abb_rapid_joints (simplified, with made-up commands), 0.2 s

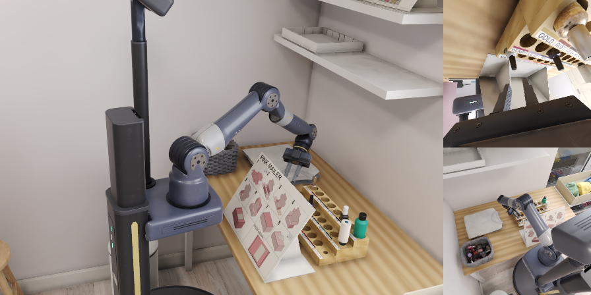R joints -10 69 54 -21 104 156, 510 0 141, -62 -45 -64, 60 -80 -2, 26. Torso joints 534. Base. Camera -482 -1271 1034, 42 80 -44, 89 -45 4
MoveAbsJ [-9.6,68.7,53.7,-20.5,103.8,155.9], v10, fine, tool0;
g_MoveTo 26.1;
Set_torso [534.3];
Set_base [0.0,0.0,0.0];

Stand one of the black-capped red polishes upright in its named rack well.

MoveAbsJ [-9.6,68.6,53.5,-20.6,104.2,155.8], v10, fine, tool0;
Set_base [0.1,0.0,0.0];
